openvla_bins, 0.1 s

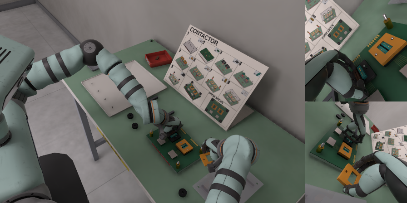R 194 193 811, 0 71 70, -28 -67 68, 38, tips 13 14 105, 19 64 105, 3 65 105. L 78 131 953, 0 71 70, -83 39 -41, 17, tips 14 -18 91, 14 -59 91, 5 -36 63. Base. Camera 1647, 0 -71 -70

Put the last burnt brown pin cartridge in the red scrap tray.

128 128 128 128 128 128 75 128 128 128 128 128 128 128 128 128 128 128 128 128 128 128 53 128 129 128 128 128 128 128 128 128 128 128 128
